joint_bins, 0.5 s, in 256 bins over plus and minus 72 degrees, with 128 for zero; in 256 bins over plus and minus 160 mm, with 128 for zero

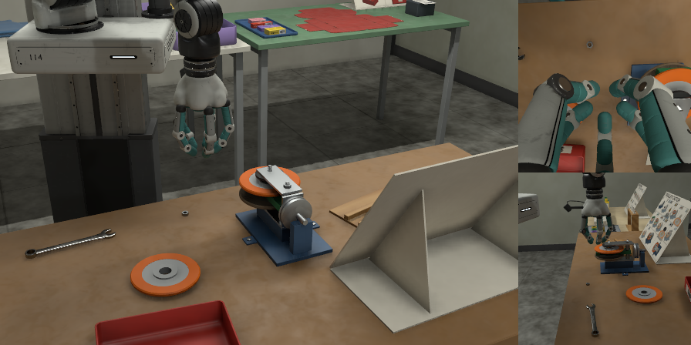R joints -48 23 128 0 29 -8, 332 304 170, 0 0 -100, 55 83 0, 30, tips 0 -23 147, 21 -7 147, 13 19 147, -13 19 147, -21 -7 146. Torso joints 861. Camera 1439 381 664, -89 3 -45, 3 100 1

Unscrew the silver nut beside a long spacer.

124 138 108 129 138 166 48 128 128 128 128 128 128 128 128 128 128 128 128 128 128 128 128
